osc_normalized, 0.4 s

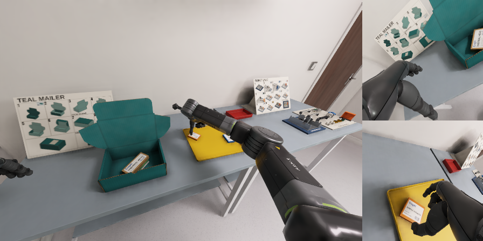R 642 -323 55, 0 0 -100, 58 -81 0, 46, tips 15 5 123, 15 89 123, 6 44 74, -10 40 66, -21 39 60. L 389 295 195, 0 0 -100, -100 0 0, 96, tips 15 12 123, 21 -106 124, 4 -106 125, -13 -107 122, -28 -104 102. Base. Head -20 29. Camera 116 -30 505, 79 -30 -54, -34 -94 3

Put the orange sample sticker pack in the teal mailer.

[-0.001, 0.004, -0.023, 0.000, 0.000, 0.000, 0.03, 0.000, 0.000, 0.000, 0.000, 0.000, 0.000, 0.000, 0.000, 0.000, 0.000, 0.000, 0.000, 0.000, 0.000, 0.000, 0.000, 0.000, 0.000, 0.000, 0.000, 0.000, -1.00, 0.000, 0.000, 0.000, 0.000, 0.000, 0.000, 0.000, 0.000, 0.000, 0.000, 0.000, 0.000, 0.000, 0.000, 0.000, 0.000, 0.000, 0.000, 0.000, 0.000]
